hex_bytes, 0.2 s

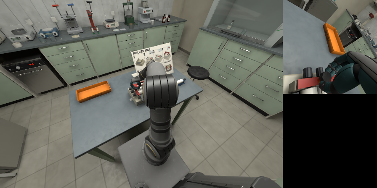R -39 500 484, 1 100 0, -96 1 29, 20, tips 13 24 104, 18 57 105, 4 57 105. Base. Head -29 50. Camera 642, 0 76 65, 100 0 0

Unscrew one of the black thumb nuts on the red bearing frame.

8048048047F97F52F8EE4800800800800800800800800800800800800800800
